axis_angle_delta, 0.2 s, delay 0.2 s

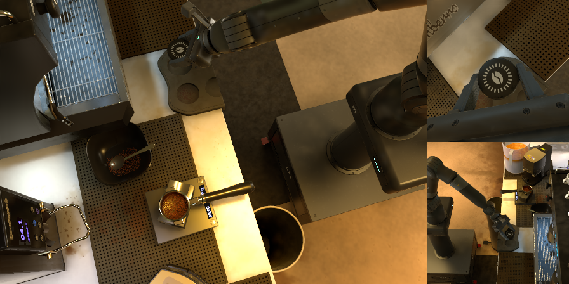R 624 -254 107, 56 -36 -75, -54 -84 0, 63. Camera 701 253 1031, -10 -26 -96, -96 28 2

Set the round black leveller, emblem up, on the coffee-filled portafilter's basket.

position: 1.3 7.7 6.0; rotation: 0.07 0.06 1.00 11.2; gripper: 5.4
